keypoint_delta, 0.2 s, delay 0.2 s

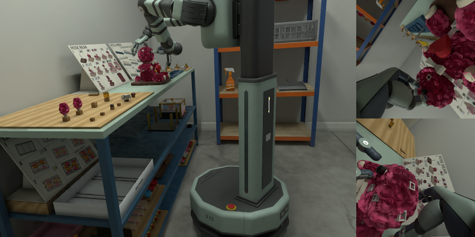R -243 58 1734, -12 98 17, -83 0 -56, 81, tips 12 -11 103, 18 89 104, 4 89 105, -11 90 102. L -154 49 1653, -96 -1 29, -29 0 -96, 11, tips 13 -23 105, 13 -56 105, 5 -37 62, -8 -34 55. Base. Camera 1026, -2 28 96, 100 7 0

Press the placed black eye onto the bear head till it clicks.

Rt500501501i500500500m500500500r500500500 L496500501498501496501501505t500501500i500499500m500500500r500500500 B500500500
